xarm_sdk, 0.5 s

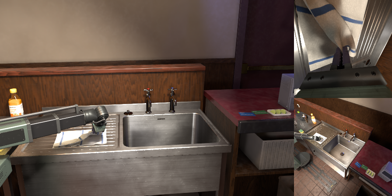R 448 -492 336, 56 27 -78, 70 34 63, 4. Base. Camera -963 -677 966, 95 -8 -30, -9 -100 -1
arm.set_servo_cartesian([448.0, -491.8, 335.9, 141.2, -0.1, 115.7])
arm.set_gripper_position(36)
base.move(0.0, 0.0, 0.0)

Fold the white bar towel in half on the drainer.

arm.set_servo_cartesian([425.9, -503.1, 338.1, 139.6, -0.6, 106.2])
arm.set_gripper_position(0)
